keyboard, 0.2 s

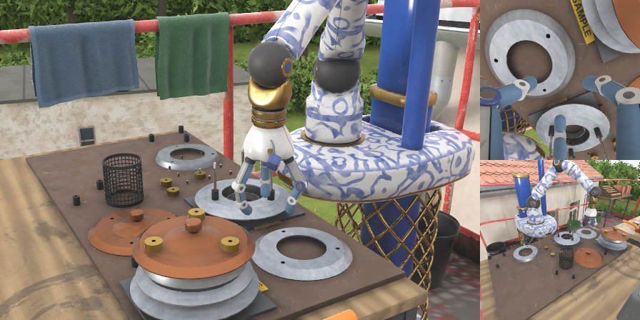R 51 451 961, 1 100 4, -89 -1 46, 69, tips 0 -43 147, 37 21 147, -37 22 147. Base. Camera 1361, 0 36 93, 100 0 0

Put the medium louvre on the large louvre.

> d26 f15 s36 q1 x1
